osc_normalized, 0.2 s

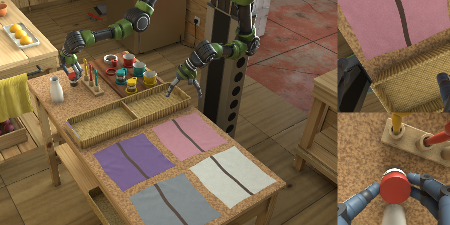R 678 -249 90, -11 -6 -99, -42 91 -1, 38, tips 0 -27 145, 12 27 147, -12 28 147. L 338 222 126, 5 -1 -100, 86 -51 5, 126, tips 0 75 145, 12 -74 147, -12 -74 147. Base. Camera 1288 1381 1183, -47 -63 -61, -82 58 3

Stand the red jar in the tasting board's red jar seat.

[-0.008, 0.006, 0.157, 0.000, 0.000, 0.000, 0.64, 0.000, 0.008, 0.000, 0.000, -0.023, -0.004, 0.000, -0.009, 0.003, 0.000, 0.000, 0.000, 0.000, 0.000, 0.000, -1.00, 0.000, 0.000, 0.000, 0.000, 0.000, 0.000, 0.000, 0.000, 0.000, 0.000, 0.000, 0.000]
